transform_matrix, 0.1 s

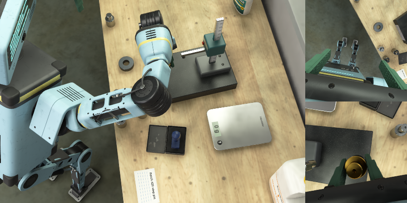R 462 -385 136, -13 -36 -93, -93 36 -1, 40. L 362 -56 398, 0 0 -100, 0 -100 0, 110. Camera -136 -826 1429, 32 28 -91, 59 -81 -4
right matrix: -0.336 -0.933 -0.130 0.462 -0.862 0.360 -0.356 -0.385 0.379 -0.008 -0.925 0.136; gripper: 0.040
left matrix: 1.000 0.002 0.000 0.362 0.002 -1.000 -0.001 -0.056 0.000 0.001 -1.000 0.398; gripper: 0.110

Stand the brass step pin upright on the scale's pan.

right matrix: -0.336 -0.932 -0.136 0.421 -0.861 0.363 -0.356 -0.418 0.382 -0.002 -0.924 0.150; gripper: 0.001
left matrix: 1.000 0.002 0.000 0.361 0.002 -1.000 -0.001 -0.056 0.000 0.001 -1.000 0.398
